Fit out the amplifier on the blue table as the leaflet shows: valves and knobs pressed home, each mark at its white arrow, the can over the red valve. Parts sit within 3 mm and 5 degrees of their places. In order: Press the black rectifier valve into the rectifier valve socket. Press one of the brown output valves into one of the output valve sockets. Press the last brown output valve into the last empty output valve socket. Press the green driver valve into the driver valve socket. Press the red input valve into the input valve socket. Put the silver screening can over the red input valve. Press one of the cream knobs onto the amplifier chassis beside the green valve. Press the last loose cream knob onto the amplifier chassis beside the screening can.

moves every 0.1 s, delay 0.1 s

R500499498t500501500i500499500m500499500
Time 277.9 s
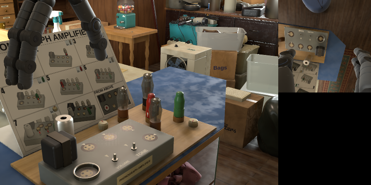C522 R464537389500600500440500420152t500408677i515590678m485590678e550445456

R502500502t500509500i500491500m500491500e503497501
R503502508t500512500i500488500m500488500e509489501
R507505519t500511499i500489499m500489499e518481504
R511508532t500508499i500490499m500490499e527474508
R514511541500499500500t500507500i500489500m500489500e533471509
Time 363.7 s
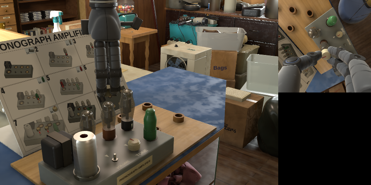C522 R479565426500600497522497403012t500483675i515517677m485517678e571450481

R511506449499490500500
R508515458499492499500
R506527471500496499500
R503535482500498500500
R502538492t500526487
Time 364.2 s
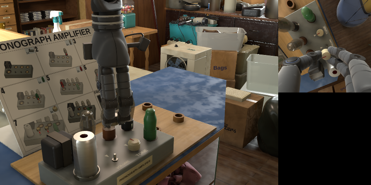C522 R483576407501600497534497406012t500483675i515517677m485517678e561455476

R502531498e492521505
R502521499e495514504
R501511498e497509503
Re499505502
hold
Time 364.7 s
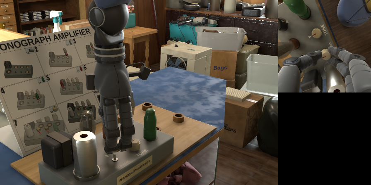C522 R483587406501600496534496406012t500483675i515517677m485517678e558462477

hold
R500499499
hold
hold
R500499499
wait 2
R500499499499500500500
R501500499497498501500
R502501499495495501500
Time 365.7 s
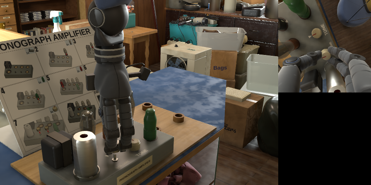C522 R483587407501600495534495406011t500483675i515517677m485517678e560463479

R502502499
R501504498
R501505497
R501505498
R501505499
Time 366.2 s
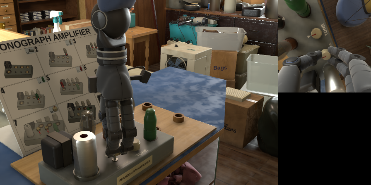C522 R484589406500600491538492408011t500483675i515517677m485517678e560465481

R500505499
R500507499
R500509499500500500500
R500499499t500527487m500476490
hold
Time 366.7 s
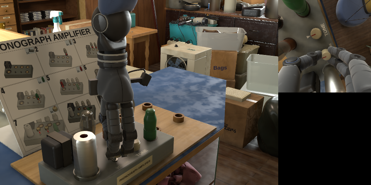C522 R484590406500600491538492408011t500483675i515517677m485517678e561466481

hold
hold
hold
hold
R501498498
hold
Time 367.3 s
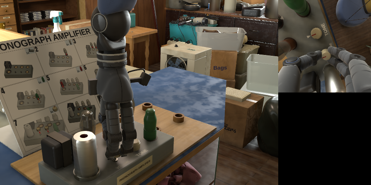C522 R484590406500600491538492408011t500483675i515517677m485517678e561466481

R501498498
R501498499
hold
hold
hold
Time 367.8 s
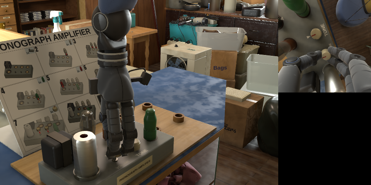C522 R484589406500600491538492408011t500483675i515517677m485517678e561466481

R500499499499500500500
R499499500499499501500
R500501501
R500504500
R501505499
R501507499
